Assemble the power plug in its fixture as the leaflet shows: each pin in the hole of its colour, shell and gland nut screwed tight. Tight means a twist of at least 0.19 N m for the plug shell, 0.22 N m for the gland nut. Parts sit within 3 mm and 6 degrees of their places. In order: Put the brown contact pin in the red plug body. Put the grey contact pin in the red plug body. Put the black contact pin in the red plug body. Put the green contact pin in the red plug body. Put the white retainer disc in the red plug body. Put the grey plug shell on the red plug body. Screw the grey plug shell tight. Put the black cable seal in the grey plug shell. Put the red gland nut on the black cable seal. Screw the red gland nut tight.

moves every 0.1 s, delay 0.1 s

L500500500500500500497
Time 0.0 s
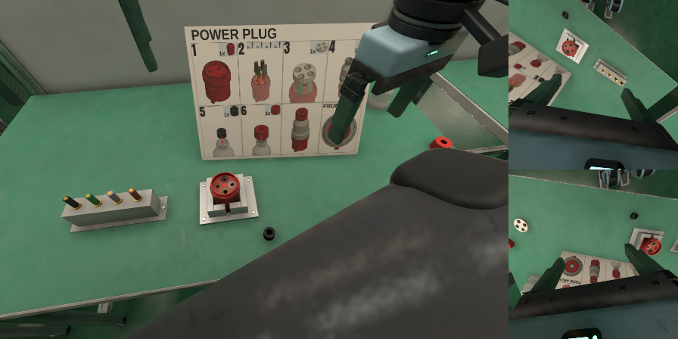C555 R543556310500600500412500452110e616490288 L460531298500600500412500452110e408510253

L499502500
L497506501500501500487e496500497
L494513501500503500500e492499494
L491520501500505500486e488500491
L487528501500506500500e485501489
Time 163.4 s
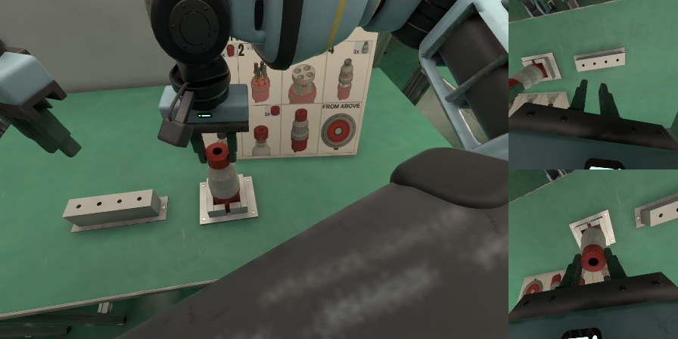C555 R485574309500600500400500506040e559521331 L432559300500600500403500523022e388520239

R499501500500528500500
R500502500500528500500
R500501500500527501500
R500501500500522501500
R500501500500516500500
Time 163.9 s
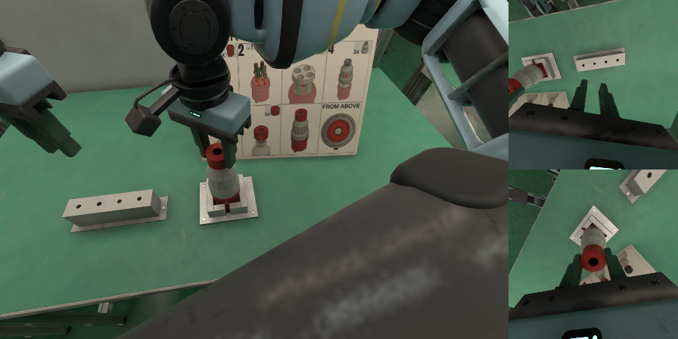C555 R485574309500600500415500553040e559520330 L432559300500600500403500523022e388520239

R500501500500509500500
hold
hold
R500501500500500500514
R500501500500500500512
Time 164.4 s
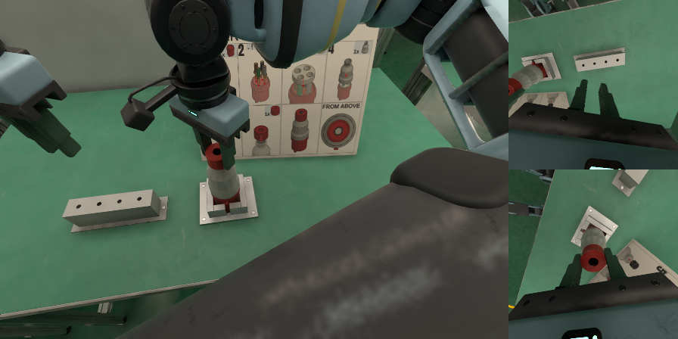C555 R485574309501600500420500560054e559520330 L432559300500600500403500523022e388520239

hold
hold
R500500500500498500500
R500500501500490500500
R500500501500480500500
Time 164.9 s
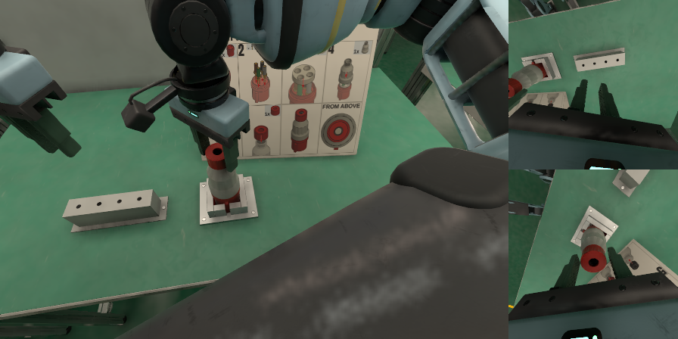C555 R485574309501600500416500555052e559520330 L432559300500600500403500523022e388520239

R500500500500467500500
R500500500500456500500e500504501
R500501500499451500500
R500500500500450500500
R500500500500450500500
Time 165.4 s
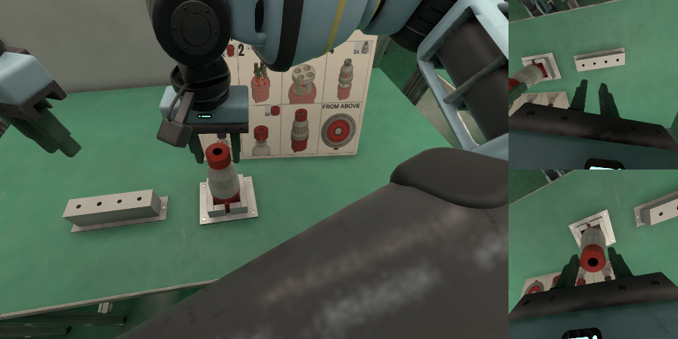C555 R485574309500600500402500479052e559524331 L432559300500600500403500523022e388520239

R500500500500450500500e500504501
R499500500500450500500
R500499500500450500500
R500500500500450500500
R500500500500450500500e500505501
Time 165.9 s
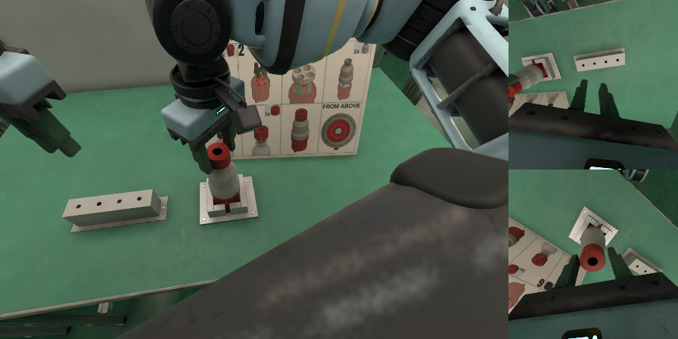C555 R485574309500600500459500409052e559527332 L432559300500600500403500523022e388520239

R500500500500450500500
R500500500501450500500
R500500500501451500500
R500499500500451500500e498503500
R500500500500450500500
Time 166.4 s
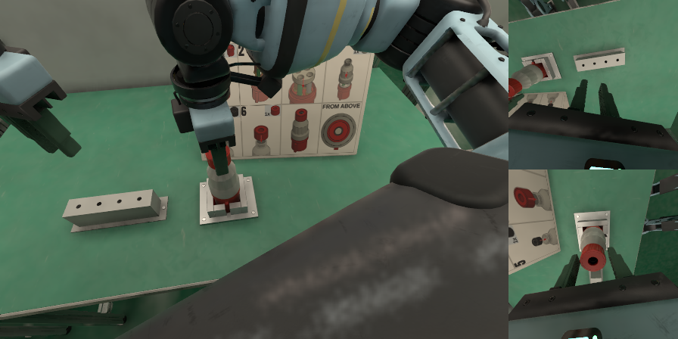C555 R485574308499600500557500418052e558530332 L432559300500600500403500523022e388520239

R500500500500450500500
R500500500500450500500
R500500500500450500500e499502500
R500500500500450500500
R500500501500450500500
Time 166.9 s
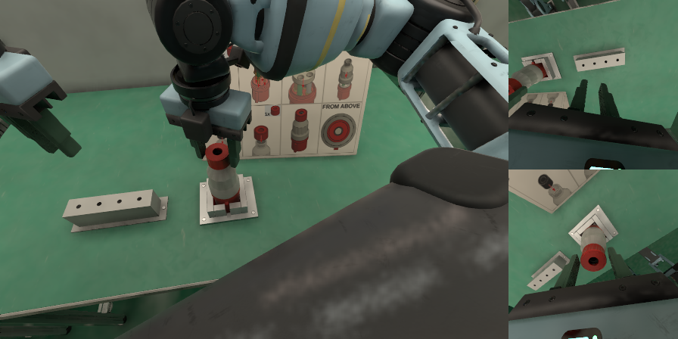C555 R485574309500600500599500487052e558533333 L432560300500600500403500523022e388520239

R500500500500450500500
R500500500500451500500
R501500500501450500500e499502500
R500500500500450500500
R500500500500450500500e499501500
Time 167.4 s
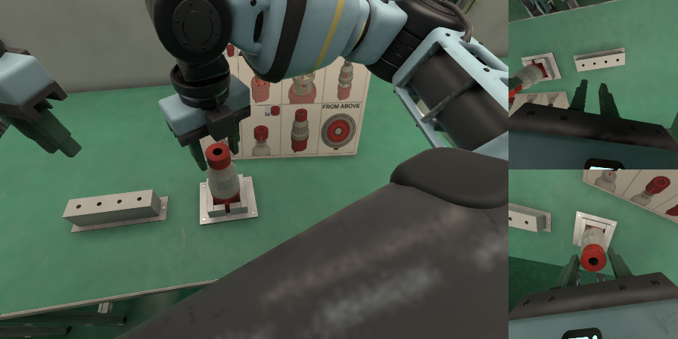C555 R486574309500600500569500572052e557536333 L432560300500600500403500523022e388520239

R500500500500452500500e503493500
R500500500500460500500e504491500
R500499500500470500500
R501500500500483500500
R500500500
